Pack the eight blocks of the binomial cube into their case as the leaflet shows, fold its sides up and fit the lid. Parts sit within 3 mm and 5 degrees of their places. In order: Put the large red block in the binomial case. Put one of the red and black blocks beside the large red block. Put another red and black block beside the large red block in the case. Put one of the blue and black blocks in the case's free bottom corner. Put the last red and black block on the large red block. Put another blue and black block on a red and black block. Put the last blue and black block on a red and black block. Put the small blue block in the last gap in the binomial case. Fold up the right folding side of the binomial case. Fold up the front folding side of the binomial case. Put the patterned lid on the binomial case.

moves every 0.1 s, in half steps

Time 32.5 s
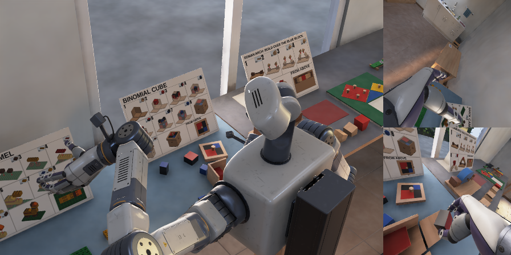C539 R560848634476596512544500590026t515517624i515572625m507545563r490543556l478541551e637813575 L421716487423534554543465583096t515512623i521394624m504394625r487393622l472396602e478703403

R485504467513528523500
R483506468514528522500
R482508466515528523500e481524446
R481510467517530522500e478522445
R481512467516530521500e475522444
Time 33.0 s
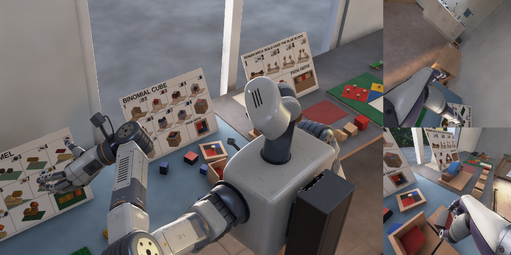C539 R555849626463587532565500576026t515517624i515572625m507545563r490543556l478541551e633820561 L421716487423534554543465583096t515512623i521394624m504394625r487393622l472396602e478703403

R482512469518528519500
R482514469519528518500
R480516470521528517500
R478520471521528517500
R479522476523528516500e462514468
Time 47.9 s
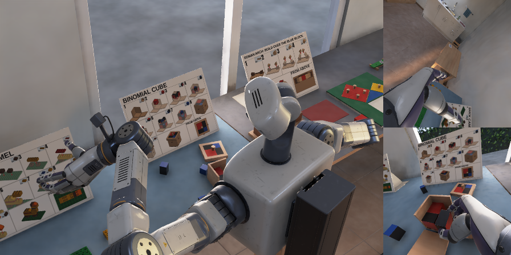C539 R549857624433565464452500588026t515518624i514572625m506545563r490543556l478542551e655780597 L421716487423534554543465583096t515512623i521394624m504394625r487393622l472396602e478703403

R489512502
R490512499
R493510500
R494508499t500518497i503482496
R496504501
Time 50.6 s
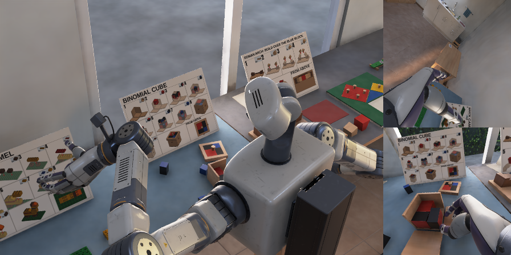C539 R555860625435574483476501597010t515529625i515565626m506544574r490540566l478539559e659797570 L422716487423534554543465583096t515512623i521394624m504394625r487393622l472396602e478703403

R499506484503536483500t500502499i500495499
R497508481502536482500t501509498i501491497m500500498r500500498l501501499
R494504480502538482500t500502500i500499500m500499500r500500499l501500500
R492504481501538483500
R487504484498538482500i499504501m500500501r500500501l500500501
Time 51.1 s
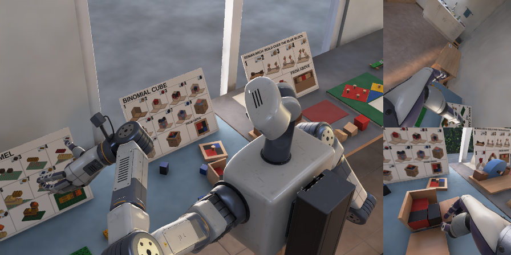C539 R555861621445583505508500600003t515533624i516559625m506543574r490540565l479539559e643815541 L421716487423534554543465583096t515512623i521394624m504394625r487393622l472396602e478703403

R482506488498536482500t500499500e417540454
R478504495497528485500i500501500e444526491
R477502505499516491500e470516520
R480500513e485510529
R482500519e487508528
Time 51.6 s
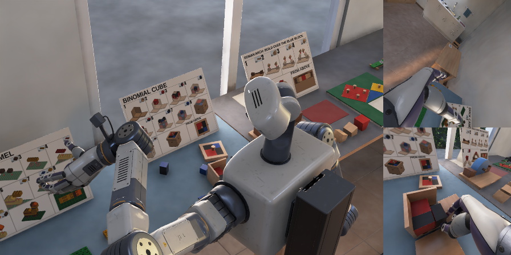C539 R551863621456589513529500596005t515532624i516561626m507544574r490540566l479539560e630822538 L421716487423534554543465583096t515512623i521394624m504394625r487393622l472396602e478703403

R481500522500500500500e483510525
R480500525
R484500523
R491500515
R496500508
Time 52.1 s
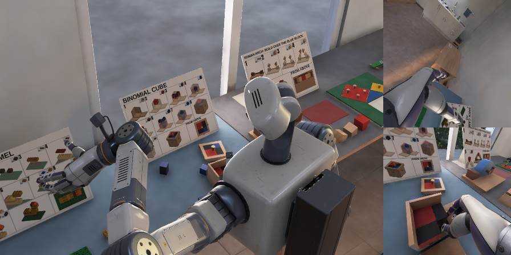C539 R547863626456589513529500596006t515532624i516562626m507544574r490540566l479539560e626824543 L421716487423534554543465583096t515512623i521394624m504394625r487393622l472396602e478703403

hold
hold
hold
R508484497t500489500i499511499
R517464493499500498500t500480500i499524499
R513438491498500497500t500482500
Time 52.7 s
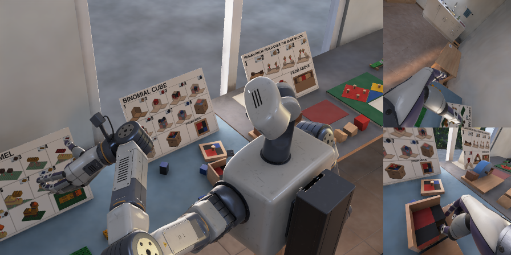C539 R549859626456589513529500596019t515523624i515571625m507544574r490540566l479539560e628823543 L421716487423534554543465583096t515512623i521394624m504394625r487393622l472396602e478703403

R496424493499500496500i500511500e494502521
R462426501499500496500e462512537
R431444507499498496500i500497500
R410462512498498497500i500498500e419520563
R403476513497498495500e423512575
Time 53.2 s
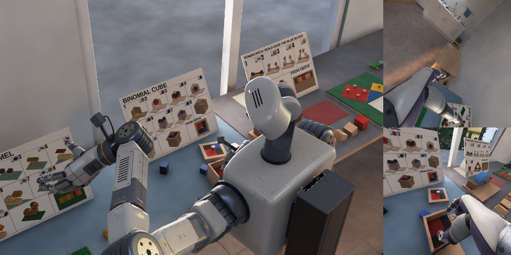C539 R538844626459590512528500596035t515512624i515581625m506544574r490540566l479539560e617826552 L421716487423534554543465583096t515512623i521394624m504394625r487393622l472396602e478703403

R405486515e419506570
R403490516499500496500e422498571
R403496516e422492566
R402500519499498496500e425484568
R403506516498498497500e423482558
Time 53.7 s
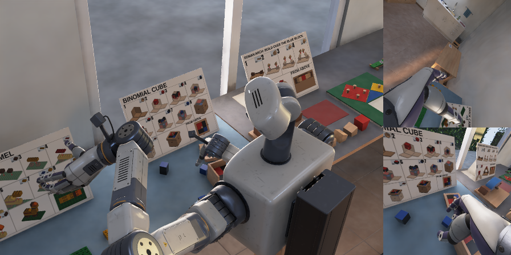C539 R516842630462592511528500596035t515512624i515581625m506544574r490540566l479539560e597825570 L421716487423534554543465584096t515512623i521394624m504394625r487393622l472396602e478703403

R403508516498498497500e428472565
R402514515498500497500e430464568
R408516517499500496500e432460564
R416520515e437460554
R430524513499498498500e445462544
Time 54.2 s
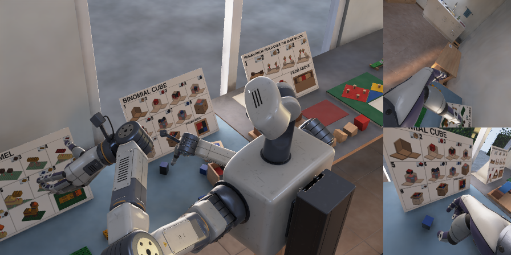C539 R491845634465593510527500596035t515512624i515581625m506544574r490540566l479539560e579817586 L421716487423534554543465584096t515512623i521394624m504394625r487393622l472396602e478703403

R449524510499498498500e459474525
R470522505e471486507
R487514502e487496499
R497506502500500500500
R500500500
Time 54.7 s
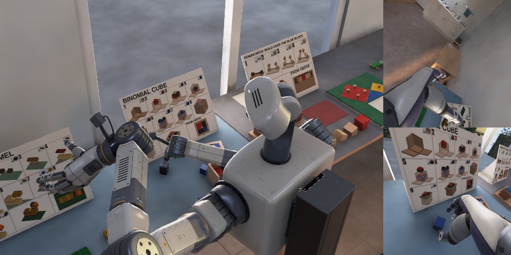C539 R481850636466594509527500596035t515512624i515581625m506544574r490540566l479539560e572813589 L421716487423534554543465583096t515512623i521394624m504394625r487393622l472396602e478703403

hold
hold
R498520501
R498536501
R498544501
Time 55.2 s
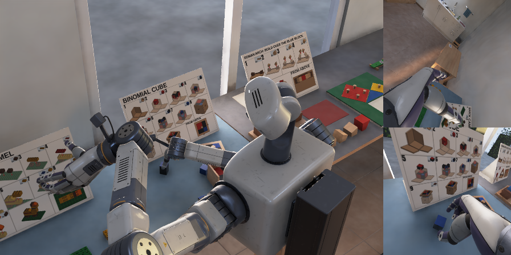C539 R481854636467594509527500596035t515512624i515581625m506544574r490540566l479539560e572813588 L421716487423534554543465583096t515512623i521394624m504394625r487393622l472396602e478703403

R498538501
R498530501
R497520499
hold
R500504500499498498500
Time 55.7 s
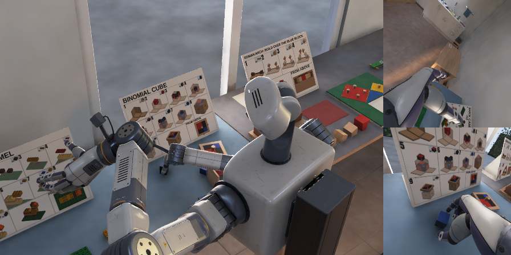C539 R481860636467594509527500596035t515512624i515581625m506544574r490540566l479539560e571814586 L421716487423534554543465583096t515512623i521394624m504394625r487393622l472396602e478703403

hold
R501500502502500499500
hold
hold
hold
Rt500505500i500495500
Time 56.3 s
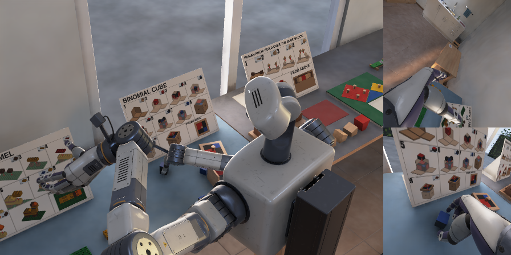C539 R481860637467594509526499597035t515512624i515581625m506544574r490540566l479539560e571814587 L421716487423534554543465583096t515512623i521394624m504394625r487393622l472396602e478703403

hold
Ri500495500
Rt500504500i500496500
Rt500504500i500496500
Ri500496500
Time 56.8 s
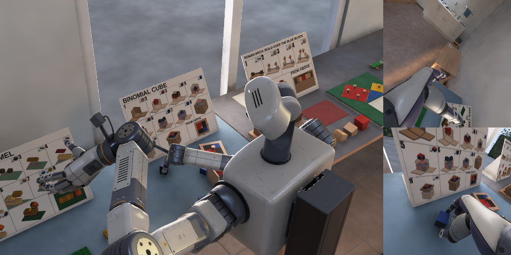C539 R481860637467594509526499597024t515519624i515574625m507544574r490540566l479539560e571814587 L421716487423534554543465583096t515512623i521394624m504394625r487393622l472396602e478703403

Rt500504500i500496500
Rt500504500i500496500
Rt500504500i500496500
Rt500504500i500496500
Rt500504500i500496500
Rt500504500i500496500
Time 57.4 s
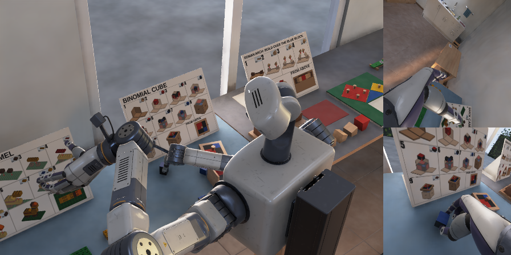C539 R481860637467594509526499597015t515525625i515568626m507544574r490540566l479539560e571814587 L421716487423534554543465583096t515512623i521394624m504394625r487393622l472396602e478703403

Rt500501500i500499500
Rt500507498i501493498m500500499r500500499l500500499
Rt501513496i502487496m500500497r500500497l500500497
Rt501517495i502484495l501500497
R500494500498502501500m500500497r500500497
R500482500498508501500i502484496m500500497r500500497l501501497
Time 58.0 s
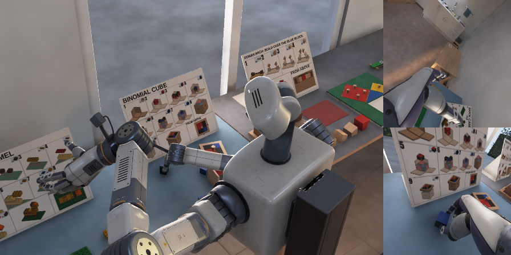C539 R481860637467594509527500596013t515527624i515566625m507544571r490540563l479539557e571814587 L421716487423534554543465583096t515512623i521394624m504394625r487393622l472396602e478703403

R501466497500512500500m500500497
R504454495500512500500m500500497r500500497
R513436494500512500500i503484495m500500497r500500497l500500498e501496509
R528416491500514500500e510496515
R546408486500514500500m500500497r500501497l500500498
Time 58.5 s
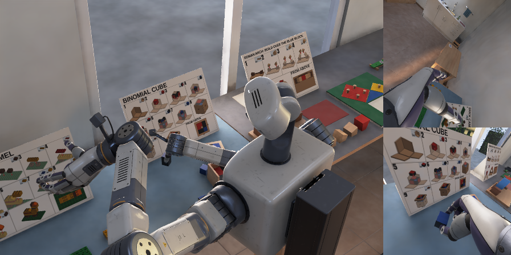C539 R485844635468594513538500592013t515526624i516566625m507544566r491540559l479540553e571813588 L421716487423534554543465583096t515512623i521394624m504394625r487393622l472396602e478703403

R563412480499512498500
R577428475499512498500m500500497l500501498
R586442470500512500500m500501498r499501499
R596456468500514500500
R601470467499514498500e565514497
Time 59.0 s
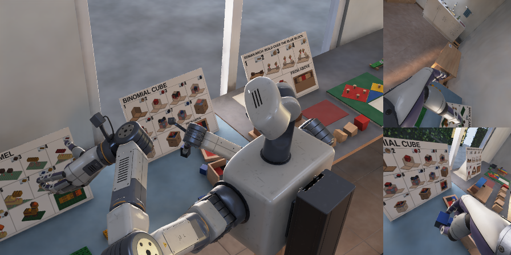C539 R506828628469594516548500588014t515526624i516566625m507545563r490542557l479541551e582816588 L421716487423534554543465583096t515512623i521394624m504394625r487393622l472396602e478703403

R605482467499514498500t502516496r500501499l500501500e568522479
R605492467499512498500e560538434
R608504467499512498500e559544408
R605514467501514497500e564538405
R603528468502514499500e566530397
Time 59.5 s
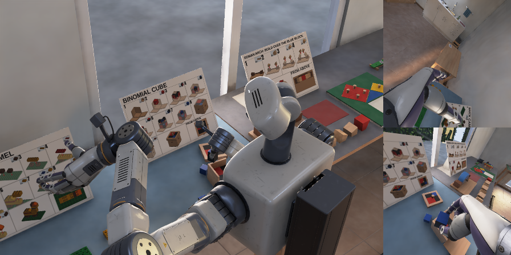C539 R532827620471594520558500582014t516526624i516566625m507545563r490542556l478542551e598825573 L421716487423534554543465583096t515512623i521394624m504394625r487393622l472396602e478703403

R601540472500514500500e574522394
R594554476499514498500
R583568481501512497500
R560580489502512499500
R532582498500514500500
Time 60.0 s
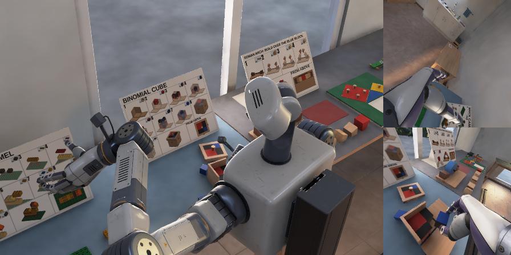C539 R552844615474594522566500575014t516526624i516566625m507545563r490542556l478542551e618826552 L422716487423534554543465583096t515512623i521394624m504394625r487393622l472396602e478703403

R508572504500514500500e507500478
R496552508500512500500e494502502
R490534507500510500500e490502514
R492522506500508500500e488502510
R495514503
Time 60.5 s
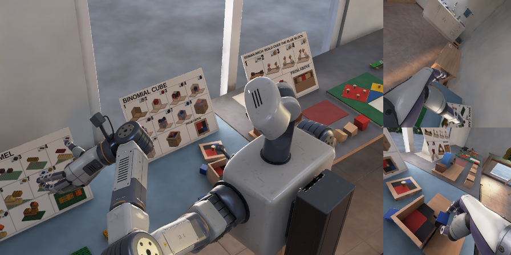C539 R552855617476594525573500568014t516526624i516566625m507545563r490542556l478542551e618826551 L421716487423534554543465583096t515512623i521394624m504394625r487393622l472396602e478703403

hold
hold
hold
R497504502
R493510504502500499500
R492512506
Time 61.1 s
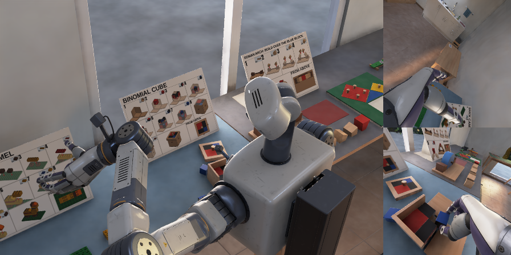C539 R551856617476594525573500568014t516526624i516566625m507545563r490542556l478542551e617827551 L421716487423534554543465583096t515512623i521394624m504394625r487393622l472396602e478703403

R494512506
R496510505502498499500
R498508504
hold
hold
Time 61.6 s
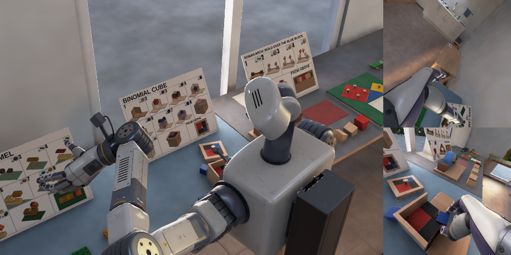C539 R550858618477594526572499569014t516526624i516566625m507545563r490542556l478542551e616827551 L421716487423534554543465583096t515512623i521394624m504394625r487393622l472396602e478703403

R500500500
hold
hold
R500502500t501508498i501492498
Rt499500500i500499500
Rt500498500i500502500
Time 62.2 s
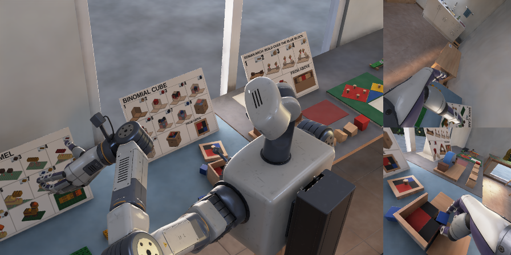C539 R550858619477594526572499569014t516526624i516566625m507545563r490542556l478542551e616827551 L421716487423534554543465583096t515512623i521394624m504394625r487393622l472396602e478703403

R502502496t500496500i500504500
R506500494
R509496489
R514494486t500499500i500502500m500499505r500498503l500500502
R515494483m500500506r500498506l501498505
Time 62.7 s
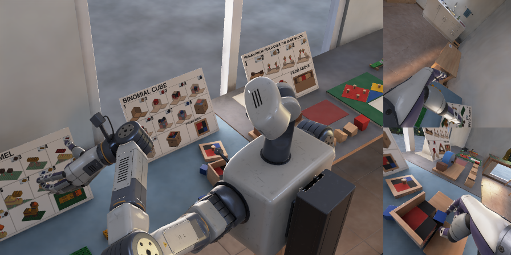C539 R551858617477594526572499569020t516522624i516570625m507545563r490542556l478542551e618826549 L421716487423534554543465583096t515512623i521394624m504394625r487393622l472396602e478703403

R509496489m500500506r500500505l500498503
R504500495m499500506r500500503l501498505
Rm499499505r500500502l500499504
Rr500500502
Rm500500502r500500502
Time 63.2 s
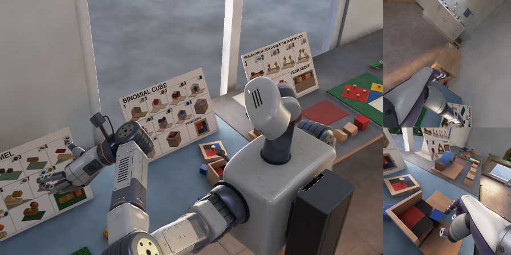C539 R553858615477594526572499569021t516522624i516572625m506543573r490541563l478539558e619826548 L421716487423534554543465583096t515512623i521394624m504394625r487393622l472396602e478703403

R503502501501494502500t500510500i500489500r500500503l500500501
R509504503502480503500t500507499i500493499
R513506506503468505500t499503500i499497500e569474517
R514506507503464505500t500502500i500496500e576468524
R511508509503464505500i500497501
